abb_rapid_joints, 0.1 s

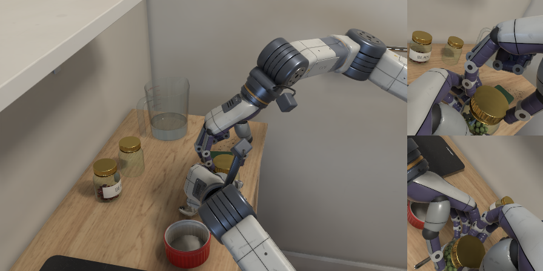R joints 110 19 -87 79 -98 75 -137, 632 1 147, 0 0 -100, 94 34 0, 42, tips 17 16 124, 23 73 125, 5 73 125, -10 43 56, -22 42 51. L joints 79 35 -66 83 109 -46 37, 632 7 108, -28 -81 -52, -94 33 -1, 51, tips 14 -14 124, 21 -80 125, 4 -80 125, -13 -75 122, -28 -75 109. Torso joints 455. Camera 508 717 656, 19 -83 -53, -97 -22 0
T_ROB_R: MoveAbsJ [110.0,18.9,-87.3,79.3,-98.0,74.7,-136.7], vmax, fine, tool0;
T_ROB_R: g_MoveTo 41.8;
T_ROB_R: Set_thumb [17.1,16.2,124.4];
T_ROB_R: Set_index [23.4,73.1,125.3];
T_ROB_R: Set_middle [5.4,73.0,124.9];
T_ROB_R: Set_ring [-10.3,43.1,56.1];
T_ROB_R: Set_little [-22.0,41.9,50.8];
T_ROB_L: MoveAbsJ [79.1,35.3,-65.9,82.9,108.9,-46.3,37.4], vmax, fine, tool0;
T_ROB_L: g_MoveTo 51.3;
T_ROB_L: Set_thumb [14.0,-13.8,124.3];
T_ROB_L: Set_index [21.0,-80.1,125.5];
T_ROB_L: Set_middle [4.2,-80.2,125.4];
T_ROB_L: Set_ring [-12.6,-75.0,121.7];
T_ROB_L: Set_little [-27.9,-75.1,109.3];
Set_torso [454.8];

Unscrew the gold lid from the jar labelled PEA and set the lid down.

T_ROB_R: MoveAbsJ [108.1,20.1,-85.0,78.1,-94.4,72.3,-148.3], vmax, fine, tool0;
T_ROB_R: g_MoveTo 26.3;
T_ROB_R: Set_thumb [21.0,62.5,107.2];
T_ROB_R: Set_index [21.0,51.6,119.1];
T_ROB_R: Set_middle [5.5,51.7,116.9];
T_ROB_R: Set_ring [-10.4,43.4,56.0];
T_ROB_R: Set_little [-21.7,41.9,50.7];
T_ROB_L: MoveAbsJ [78.1,29.4,-61.2,71.4,118.0,-58.5,21.1], vmax, fine, tool0;
T_ROB_L: g_MoveTo 36.0;
T_ROB_L: Set_thumb [16.1,-58.0,109.4];
T_ROB_L: Set_index [20.1,-53.4,119.3];
T_ROB_L: Set_middle [4.7,-63.8,121.1];
T_ROB_L: Set_ring [-12.0,-68.2,120.4];
T_ROB_L: Set_little [-27.9,-75.5,109.3];
